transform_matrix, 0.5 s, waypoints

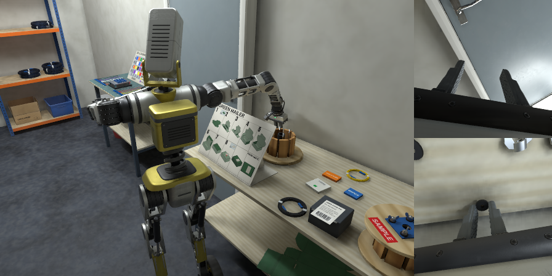R 206 -755 832, 7 -23 -97, 95 30 -1, 20. L 406 -205 1170, 50 -87 0, 71 41 57, 62. Base. Camera -1095 320 1620, 81 -37 -46, -42 -91 -2
right matrix: -0.296 0.953 0.068 0.206 0.924 0.304 -0.231 -0.755 -0.241 -0.005 -0.971 0.832; gripper: 0.020
left matrix: 0.499 0.711 0.496 0.406 0.283 0.407 -0.868 -0.205 -0.819 0.573 0.002 1.170; gripper: 0.062
base: 0.000 0.000 0.000

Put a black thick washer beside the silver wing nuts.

right matrix: -0.296 0.953 0.070 0.207 0.924 0.304 -0.233 -0.757 -0.243 -0.005 -0.970 0.826; gripper: 0.000
left matrix: 0.499 0.711 0.496 0.406 0.282 0.407 -0.869 -0.205 -0.819 0.573 0.003 1.170
